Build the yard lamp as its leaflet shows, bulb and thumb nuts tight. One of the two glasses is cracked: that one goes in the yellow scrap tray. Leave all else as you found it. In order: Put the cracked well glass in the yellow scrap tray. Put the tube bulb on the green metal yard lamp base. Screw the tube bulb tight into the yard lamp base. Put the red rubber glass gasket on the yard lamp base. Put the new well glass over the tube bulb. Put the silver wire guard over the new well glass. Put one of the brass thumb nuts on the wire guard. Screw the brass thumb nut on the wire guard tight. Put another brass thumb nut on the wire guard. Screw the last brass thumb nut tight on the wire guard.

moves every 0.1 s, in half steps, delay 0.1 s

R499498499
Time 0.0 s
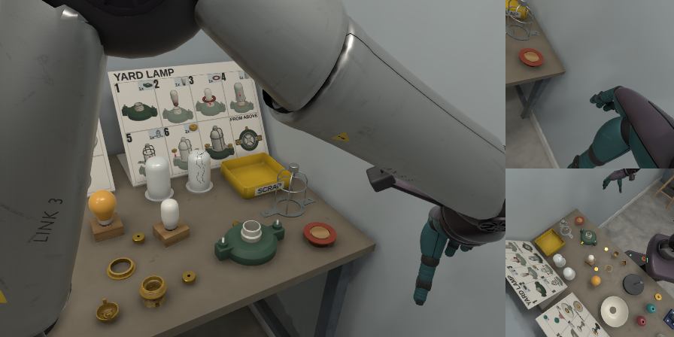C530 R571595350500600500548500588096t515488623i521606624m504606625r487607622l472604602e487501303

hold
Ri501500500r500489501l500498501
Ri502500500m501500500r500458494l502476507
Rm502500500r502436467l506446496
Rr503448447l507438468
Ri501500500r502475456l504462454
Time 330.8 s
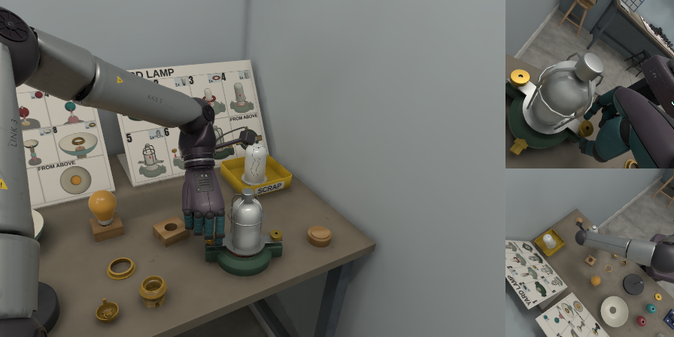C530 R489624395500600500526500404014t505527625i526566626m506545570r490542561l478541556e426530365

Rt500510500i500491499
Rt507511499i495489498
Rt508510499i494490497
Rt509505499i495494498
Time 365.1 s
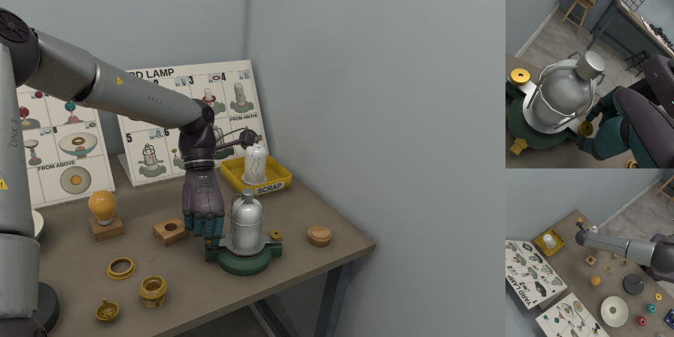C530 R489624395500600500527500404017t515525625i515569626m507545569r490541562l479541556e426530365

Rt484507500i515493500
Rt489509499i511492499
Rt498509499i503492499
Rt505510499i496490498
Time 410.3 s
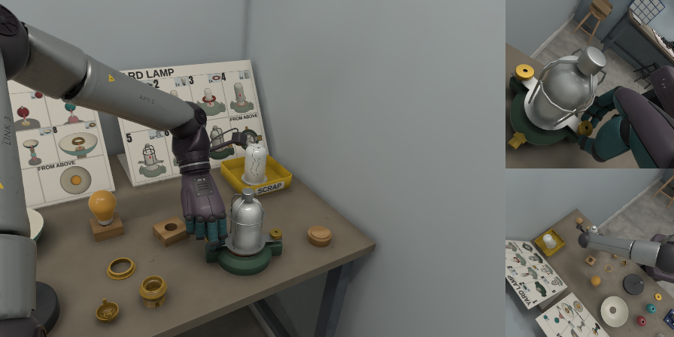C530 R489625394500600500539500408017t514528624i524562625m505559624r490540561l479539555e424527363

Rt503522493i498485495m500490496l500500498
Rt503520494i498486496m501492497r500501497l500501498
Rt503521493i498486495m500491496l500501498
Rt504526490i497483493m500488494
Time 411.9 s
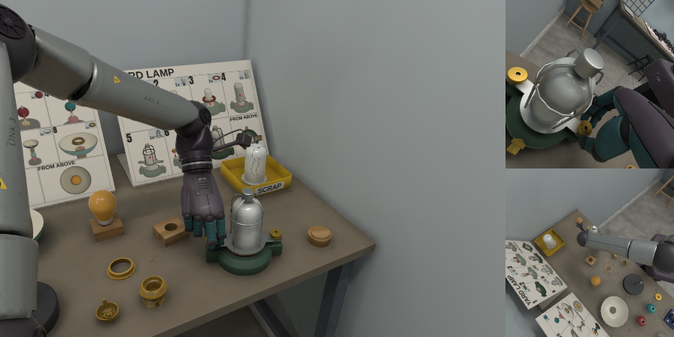C530 R489625394500600500531500405016t514529624i524561625m507559625r490543556l478541551e426528364

R503498497501508499500t506529488
R503498497500508500500
R501498499500508500500
R501498499500508500500
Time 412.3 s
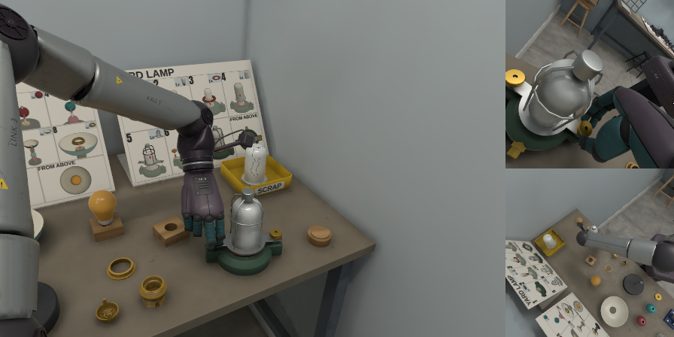C530 R489625394500600500527500404016t513528624i524561625m507559625r490543556l478541551e426529365

R501498499500508500500t508529488
R501498499501508501500
R503498497501508501500
hold
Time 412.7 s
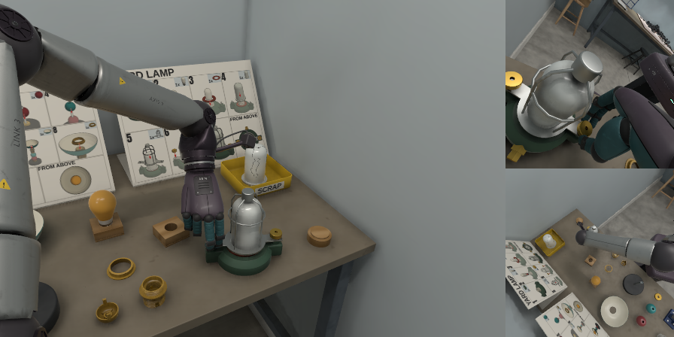C530 R489625394500600500523500403016t514528623i524561625m507559625r490543556l478541551e427529365

R503498497500506500500
R501498499500508500500
hold
hold
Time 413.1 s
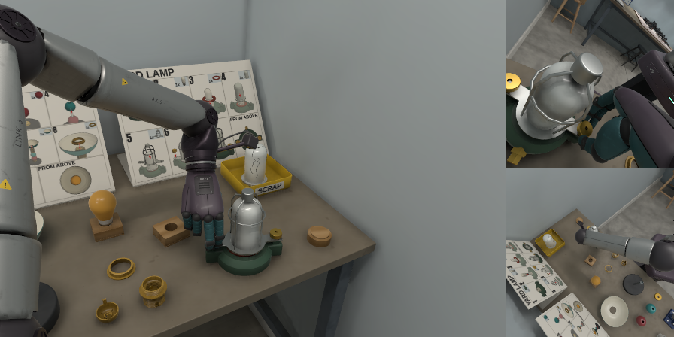C530 R489625394500600500519500402016t514528623i524561625m507559625r490543556l478541551e428530366

R501498499501504499500
hold
R501498499500504500500t509530489i497482493
hold
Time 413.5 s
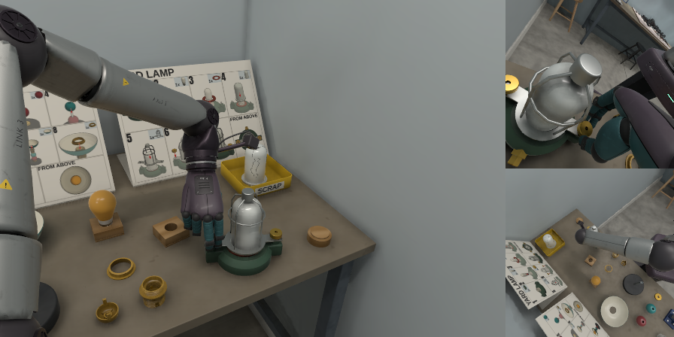C530 R489625394500600500518500402016t513528624i524561625m507559625r490543556l478541551e428530366

R501498499500504500500
hold
hold
hold
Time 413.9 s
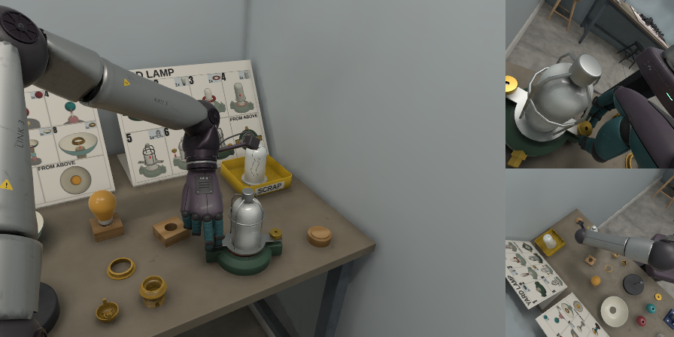C530 R489625394500600500516500401016t513528624i524561625m507559625r490543556l478541551e428530366

R503498497501504501500t510530488i496482492
hold
R503498497500506500500
R501498499500506500500
R501500499501506499500
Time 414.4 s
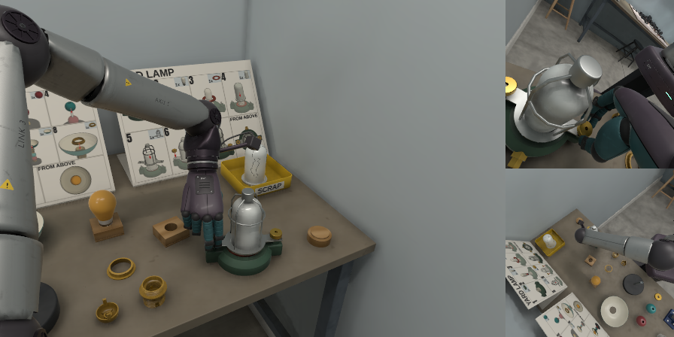C530 R489625394500600500514500401016t513528624i524560625m507559625r490543556l478541551e429530366

hold
R501498499500504500500t511530488
R501498499500504500500
hold
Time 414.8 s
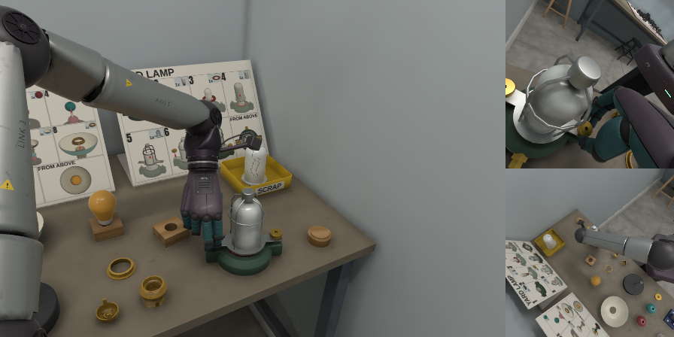C530 R489625394500600500512500401016t514528624i524560625m507559625r490543556l478541551e429530366

R503500497500504500500
hold
R503500497500504500500t512531488
hold
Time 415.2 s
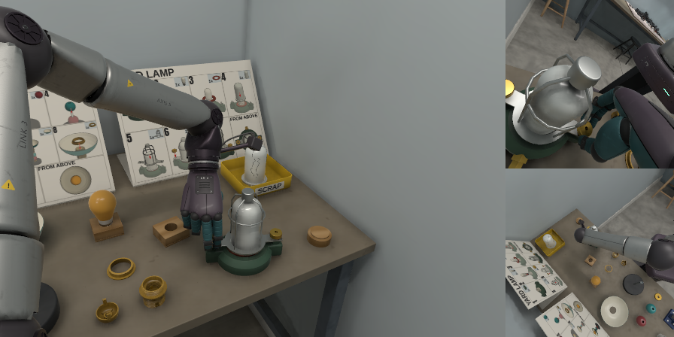C530 R489625394500600500511500401016t514528624i524560625m507559625r490543556l478541551e429530366

R503498497501504499500
hold
R503498497500504500500
R503500497500504500500
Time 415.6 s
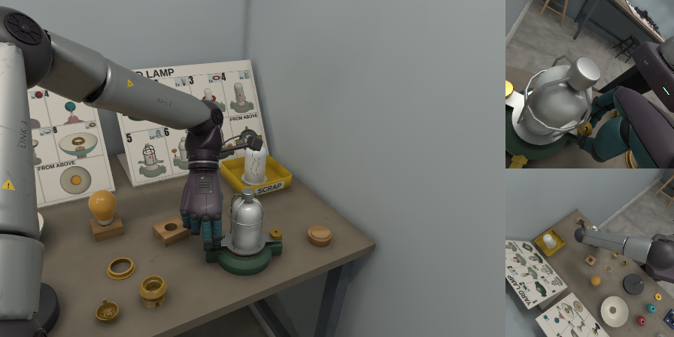C530 R489625394500600500510500400017t516528624i524561625m507559625r490543556l478541551e429530366

hold
R503498497500504500500
hold
R503498497500504500500
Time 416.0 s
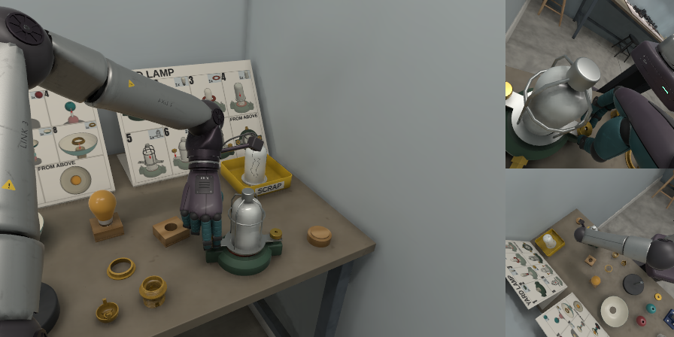C530 R489625394500600500509500400017t516528624i524561625m507559625r490543556l478541551e430531367

hold
hold
R503500497500504500500t510533485i496480491m498487493
R503500497500506500500t510535484i496479491m498486493
R503500497500508500500
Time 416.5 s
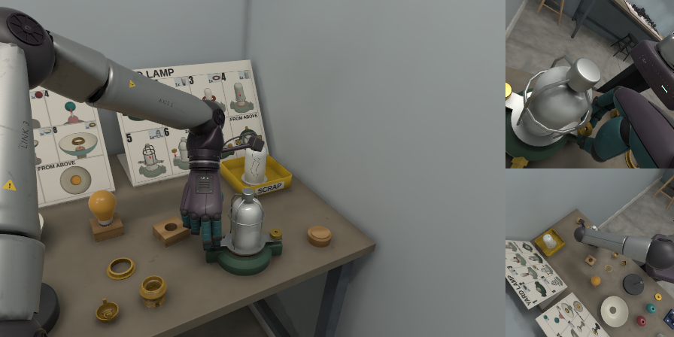C530 R489625394500600500507500400016t516528624i524561625m506558624r490543556l478541551e430531367

R501498496500508500500t510535484
R501498496500508500500
R501498496500508500500
R503498497500508500500
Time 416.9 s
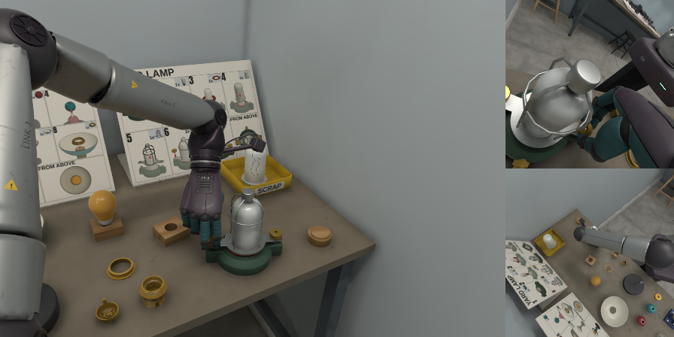C530 R489625394500600500503500400016t516528624i525561625m505558624r490543556l478541551e430531367

R503500497500508500500
R503500497500508500500
R501498496500508500500
Ri495478490
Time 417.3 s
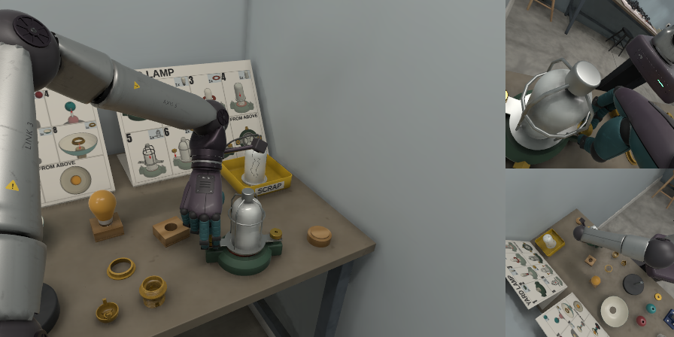C530 R489625394500600500500500400016t516528624i525561625m505558624r490543556l478541551e431531368

hold
hold
Rt507535484i503479492m500489495
hold
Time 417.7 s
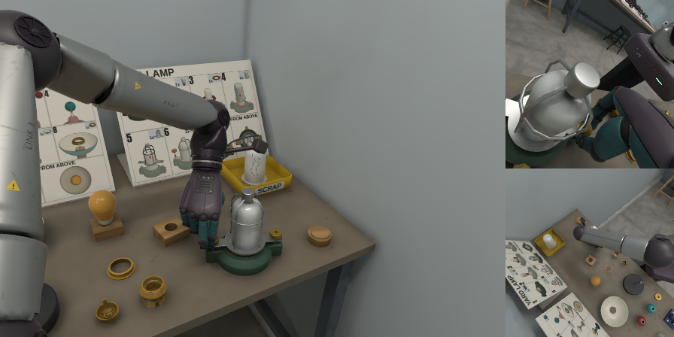C530 R488625394500600500499500400016t518528624i518562625m505557624r490543556l478541551e431531368

hold
R503500497500500500500t503535485i497476490m500492496
R506500497i495475489m500496498
hold
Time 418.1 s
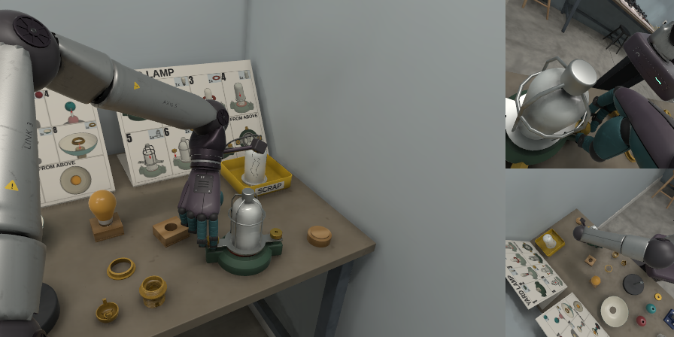C530 R488625394500600499498499400014t520529624i522563626m505553623r490543556l478541551e431531368

hold
R500498497t502534485i488477489
Ri487477488m501494497
hold
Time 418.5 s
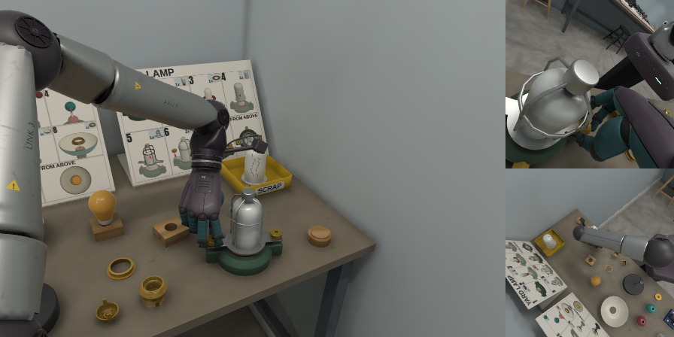C530 R488625395500600500498500400012t518530623i530560625m505555623r490543556l478541551e431531368

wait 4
Rm500495498
hold
hold
Rt501524491i493480492m500497499
Rt500507498i498494498m500499499
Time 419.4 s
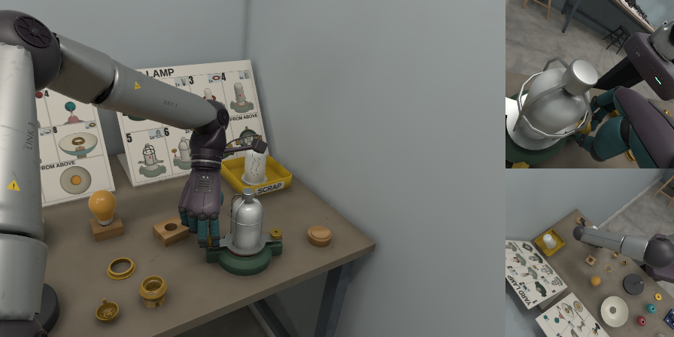C530 R488625395500600499498499400014t519529624i526562626m505555623r490543556l478541551e431531368

Rt500499500i501501500m500501500
Rt500497500i502503500m500504500
Rt500496500i501505500m500508501
Rt498489500i499512499m501519501r500499502l501498503
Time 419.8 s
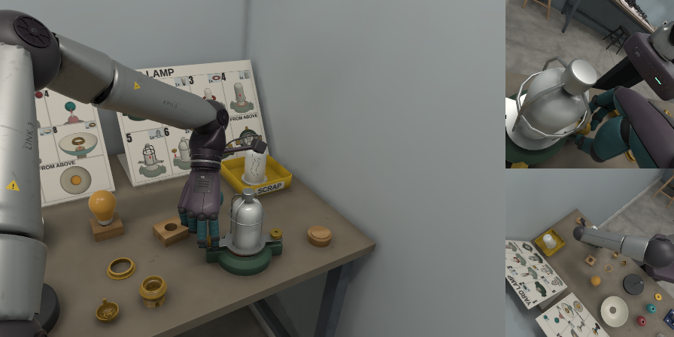C530 R488625394500600499498499400021t519526624i527566626m505558623r490543556l478541551e431531368

Rt497491500i497509499m501517501r500498506l500498505
Rt497496500i497505500m501510501r500498504l500499504
Rt498501500r500497504l500500502
Ri499499500r500498503l500500502
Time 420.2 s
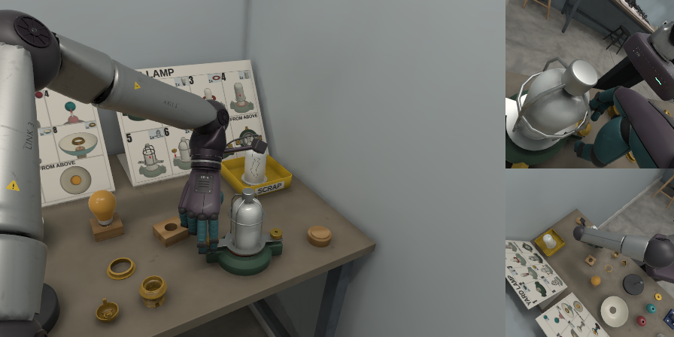C530 R488625394500600500498499400039t516519624i524574626m506574625r490540561l478540556e431531368

Rr500499503
Rr500500502
Rr500500502l500500502
Rr500500502
Rr500501502l501500502
hold
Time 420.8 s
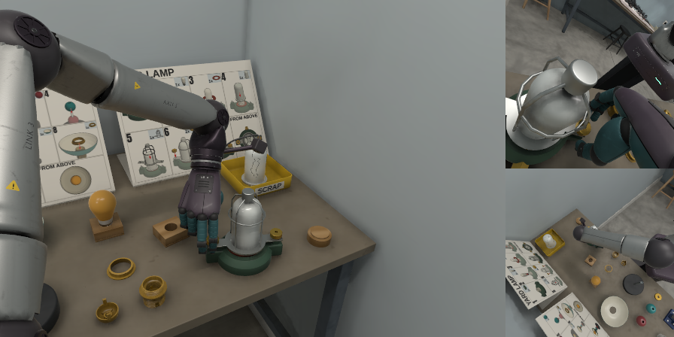C530 R488625394500600500498500400038t516520624i524573625m506573625r490540566l479540559e431531368

hold
hold
hold
R501498499501502499500
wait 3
R504500496500496500500
R508500494500490500500
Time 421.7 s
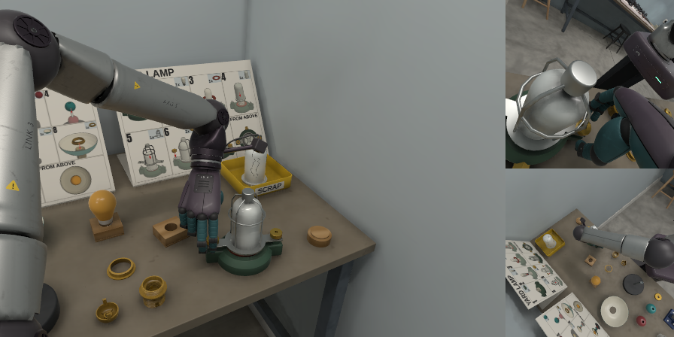C530 R488625394500600500499500400038t516520624i524573625m506573625r490540566l479540559e431531368

R510500496501484501500t500505500i500498500m500498500r500500499
R506498497501478501500t499500500i500501500m500501500r499500500
R503498497500472500500t500506500i499497500m500497500r500500499l500500499
R501498499500468500500t499500500i499500500m500499500r500500501l500499500
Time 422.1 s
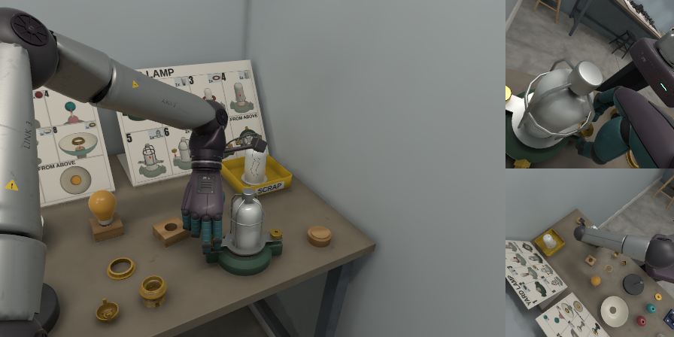C530 R489625394500600500509500400036t515522624i524573625m506573625r490540566l479540559e430530367

R501500499500466500500t500499500i500500501m500499500
R501500499500464500500i501501500m500501500l500500501
R501498499500466500500
R501498499500470500500
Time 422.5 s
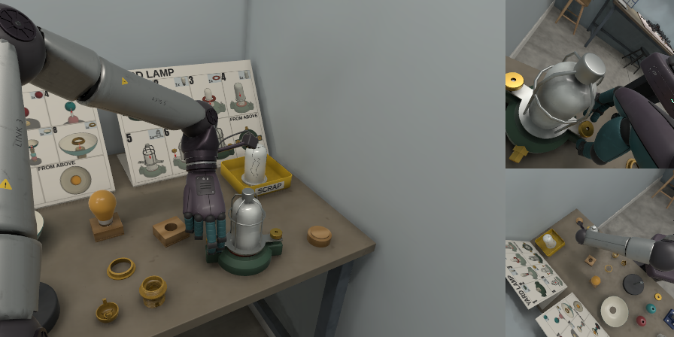C530 R489625395499600500530500405036t515521624i524572625m506572625r490540567l479539560e427529364

R501498499500476500500
R501500496500482500500
hold
hold
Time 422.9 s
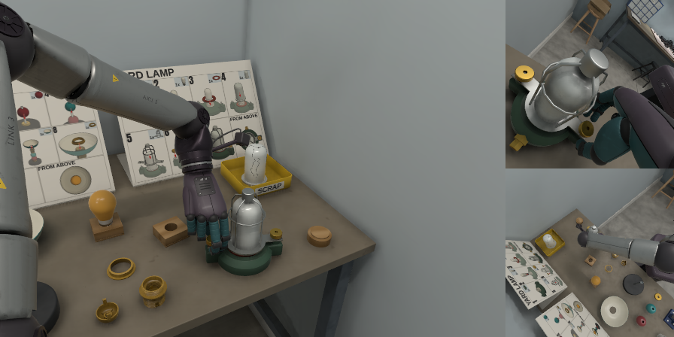C530 R489625394499600500540500408036t515521624i524572625m506572625r490540567l479539560e425527363

R501498499
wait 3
Rt500504500i500496500m500495500
hold
Rt500504500i500496500
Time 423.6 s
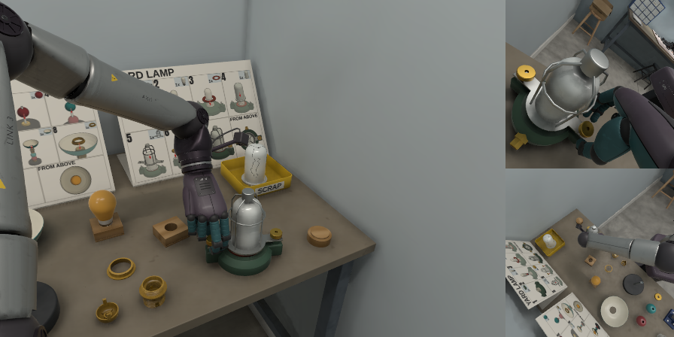C530 R489625395499600500540500408030t515524624i524569625m506569625r490540567l479539560e425527363

Rt500503500i500496500m500495500
Rt500503500i500496500
Rt500503500i500496500m500495500
Rt500503500i500496500m500495500
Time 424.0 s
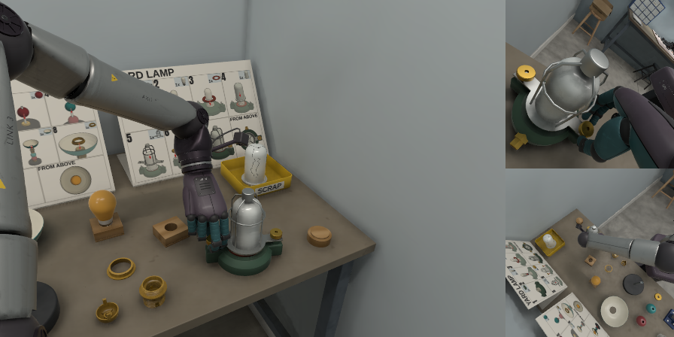C530 R489625395499600500540500408022t515527624i524564625m506564625r490540567l479539560e425527363

Rt500499500i500496500m500495500
Ri500495500m500501500
Ri499495500
Rt500508498i499498499m500496498r500500499l500500499
Rt501519495i498493497m499489496r500500497l500500497
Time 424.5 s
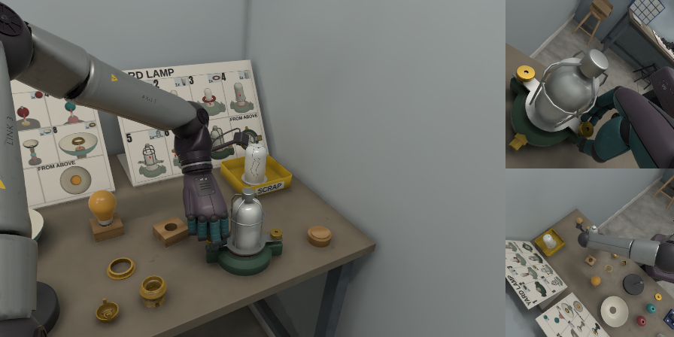C530 R490625394499600500540500408022t515525624i524561626m506564625r490540567l479539560e425527363

Rt501519495i498492497l501500497
Rt502520495i498490497m499489496r500500497
Rt502520494r500500497l501501498
R500498497501502499500i498490496r500500497l501500498
